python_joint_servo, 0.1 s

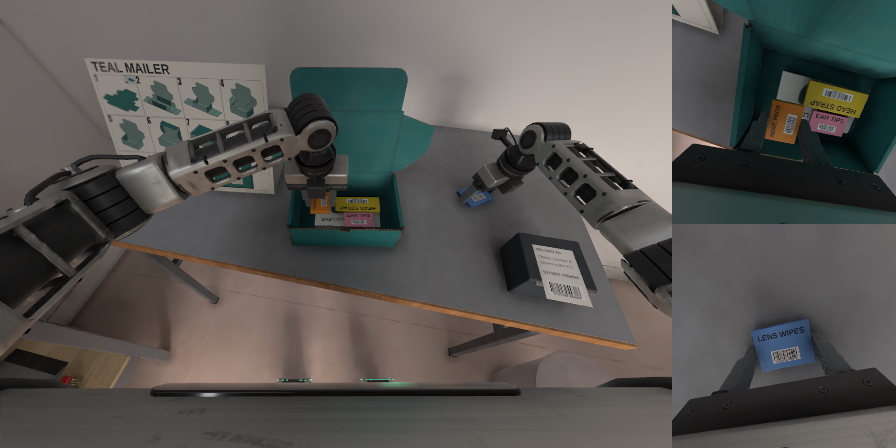R joints 42 41 -38 61 57 -75 -16, 546 -380 17, 19 8 -98, 36 -93 0, 73. L joints 61 18 -72 93 55 -96 67, 453 33 104, 14 0 -99, -1 -100 0, 41. Torso joints 459. Base. Head 0 56. Camera 111 0 519, 56 0 -83, 0 -100 0
right.servo_j([0.741, 0.714, -0.664, 1.070, 0.987, -1.306, -0.283])
right.gripper.move(0.073)
left.servo_j([1.058, 0.309, -1.260, 1.629, 0.956, -1.670, 1.177])
left.gripper.move(0.041)
torso.move(0.459)
base.move(0.000, 0.000, 0.000)
head.move(-0.002, 0.978)

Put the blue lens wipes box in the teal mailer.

right.gripper.move(0.068)
left.servo_j([1.003, 0.294, -1.294, 1.575, 0.897, -1.593, 1.161])
left.gripper.move(0.037)
